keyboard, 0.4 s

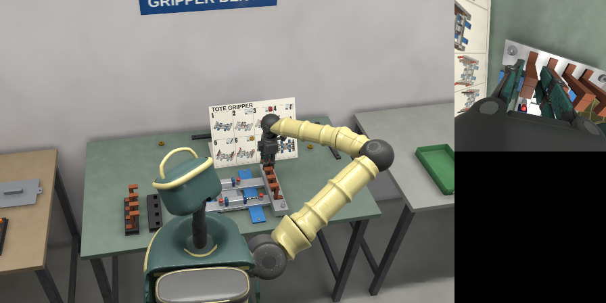R 203 1445 1474, 1 100 0, 19 0 -98, 32. Base. Camera 1568, 1 68 73, 100 -2 0

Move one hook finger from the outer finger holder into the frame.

> a6 r35 s1 q1
